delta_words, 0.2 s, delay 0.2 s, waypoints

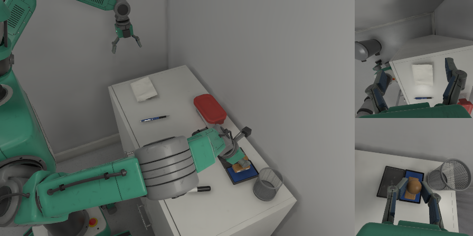R 244 795 535, 58 79 21, 34 0 -94, 28. L -246 730 1140, 0 100 0, 90 0 43, 116. Base. Camera 1709, 0 73 68, 100 -1 0

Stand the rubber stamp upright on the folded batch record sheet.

R left 26 up 34 away 10 tipaway 0 close 9 L right 0 tipaway 0 B500500500
